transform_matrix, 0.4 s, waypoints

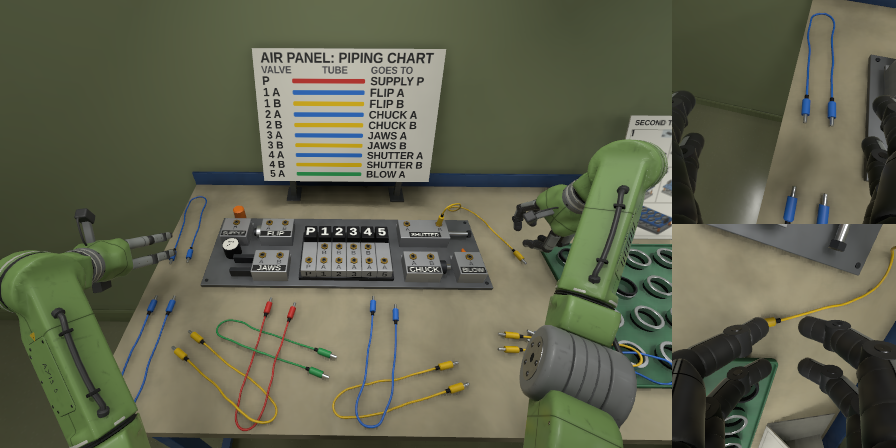R 595 -422 115, 36 1 -93, 89 30 34, 21, tips 18 -18 147, 18 19 146, -18 19 146, -18 -18 147. L 540 419 120, 75 15 -64, 20 -98 0, 126, tips 18 74 147, 18 -74 147, -18 -74 147, -18 74 147. Base. Head 0 46. Camera 114 0 636, 70 0 -72, 0 -100 0
right matrix: -0.279 0.892 0.357 0.595 0.955 0.296 0.008 -0.422 -0.098 0.343 -0.934 0.115; gripper: 0.021; thumb: 0.018 -0.018 0.147; index: 0.018 0.019 0.146; middle: -0.018 0.019 0.146; ring: -0.018 -0.018 0.147
left matrix: 0.632 0.198 0.749 0.540 0.125 -0.980 0.154 0.419 0.765 -0.003 -0.644 0.120; gripper: 0.126; thumb: 0.018 0.074 0.147; index: 0.018 -0.074 0.147; middle: -0.018 -0.074 0.147; ring: -0.018 0.074 0.147
base: 0.000 0.000 0.000
head: 0.000 0.798

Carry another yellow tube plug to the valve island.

right matrix: -0.669 0.705 0.234 0.598 0.726 0.688 0.002 -0.424 -0.160 0.171 -0.972 0.097; thumb: 0.018 -0.019 0.147; index: 0.018 0.018 0.147; middle: -0.018 0.019 0.147
left matrix: 0.633 0.198 0.748 0.540 0.125 -0.980 0.154 0.419 0.764 -0.004 -0.645 0.121
